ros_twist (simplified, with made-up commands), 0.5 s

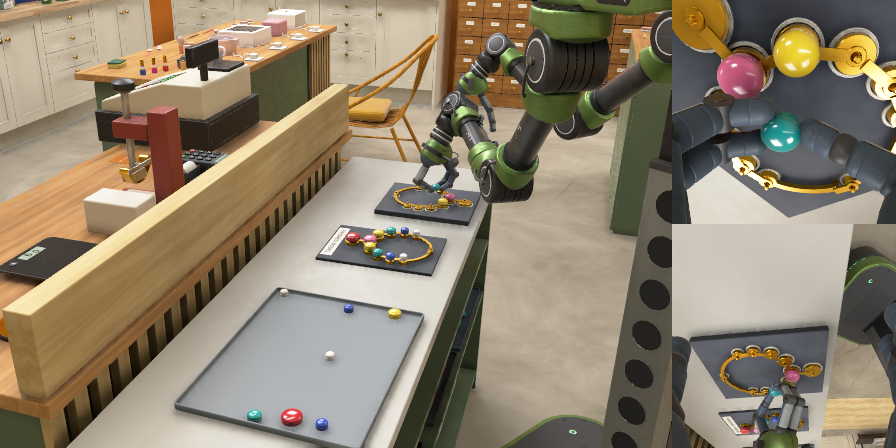R 700 -231 992, -14 22 -97, -84 -54 0, 126, tips 0 -75 146, 12 74 147, -12 74 147. L 593 4 871, 6 -11 -99, 21 97 -10, 15, tips 0 17 129, 12 -14 130, -12 -17 131. Base. Camera -712 1380 1608, 72 -57 -41, -62 -79 0

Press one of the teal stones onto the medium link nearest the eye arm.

right_twist: {linear: {x: 0.000, y: -0.001, z: 0.000}, angular: {x: 0.00, y: 0.00, z: 0.00}}
right_gripper: {position: 0.126}
right_thumb: {thumb_x: 0.000, thumb_y: 0.000, thumb_z: 0.000}
right_index: {index_x: 0.000, index_y: 0.000, index_z: 0.000}
right_middle: {middle_x: 0.000, middle_y: 0.000, middle_z: 0.000}
left_twist: {linear: {x: 0.060, y: -0.091, z: -0.001}, angular: {x: 0.05, y: 0.12, z: -0.03}}
left_gripper: {position: 0.000}
left_thumb: {thumb_x: 0.000, thumb_y: 0.000, thumb_z: 0.000}
left_index: {index_x: 0.000, index_y: 0.000, index_z: 0.000}
left_middle: {middle_x: 0.000, middle_y: 0.000, middle_z: 0.000}
cmd_vel: {linear: {x: 0.000, y: 0.000}, angular: {z: 0.000}}
